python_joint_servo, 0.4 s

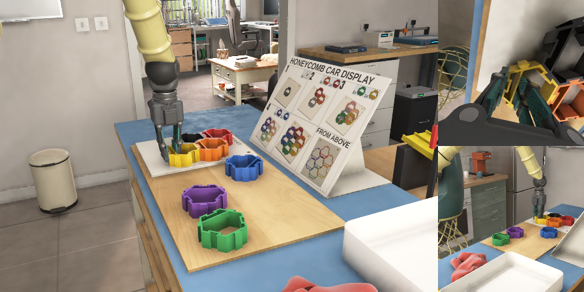R joints 134 -16 17 103 -3 -30 146, 689 40 52, -1 0 -100, 86 -51 0, 20. Torso joints 655. Base. Camera 17 -687 451, 72 59 -37, 62 -78 -4
arm.servo_j([2.344, -0.275, 0.293, 1.803, -0.054, -0.515, 2.551])
arm.gripper.move(0.020)
torso.move(0.655)
base.move(0.000, 0.000, 0.000)

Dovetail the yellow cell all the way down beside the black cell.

arm.servo_j([2.344, -0.278, 0.291, 1.803, -0.053, -0.513, 2.552])
arm.gripper.move(0.035)
